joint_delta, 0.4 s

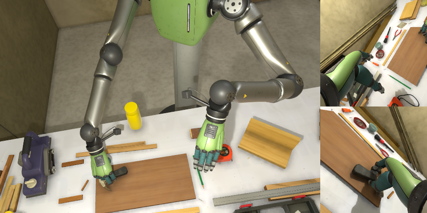R joints 64 -7 -62 13 88 -38 -52, 727 20 30, 6 7 -100, 64 76 9, 18, tips 14 29 124, 24 62 125, 7 62 125, -10 43 56, -22 42 51. L joints 36 54 -24 114 43 -90 41, 543 337 266, 0 0 -100, -99 -16 0, 96, tips 15 12 123, 21 -106 124, 4 -106 125, -13 -107 122, -28 -104 102. Camera 879 439 1019, -46 -35 -82, -51 86 -7

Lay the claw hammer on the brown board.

R502493507483507500484503t500499500i499503500m498502500r500500500l501499501
